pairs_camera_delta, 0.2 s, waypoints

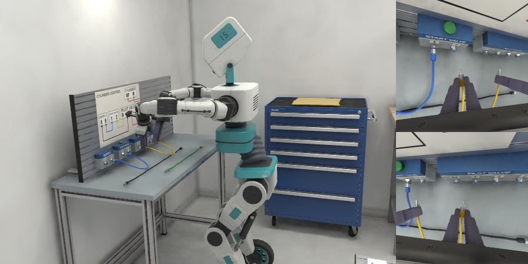R -242 49 2188, -24 96 11, 46 1 89, 13. L -290 78 2068, -7 76 64, 19 -62 76, 13. Base. Camera 621, -4 -97 -22

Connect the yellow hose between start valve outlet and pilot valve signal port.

R: position x=-19 y=+23 z=-11 rotation rx=-1.2 ry=-4.6 rz=+0.1 grip=-13 | L: position x=-16 y=+20 z=-1 rotation rx=+1.8 ry=+5.9 rz=+1.0 grip=-13 | base forward=+0 left=+0 turn_left=+0.0
